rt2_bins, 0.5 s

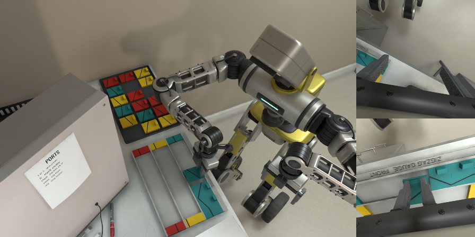R 385 -62 56, 12 -4 -99, 33 94 0, 21. L 309 209 197, 0 0 -100, 0 100 0, 110. Base. Camera 872 309 1176, -42 -44 -80, -72 69 1

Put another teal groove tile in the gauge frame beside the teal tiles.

0 127 131 110 127 124 132 255 128 128 128 128 128 128 0 128 128 128
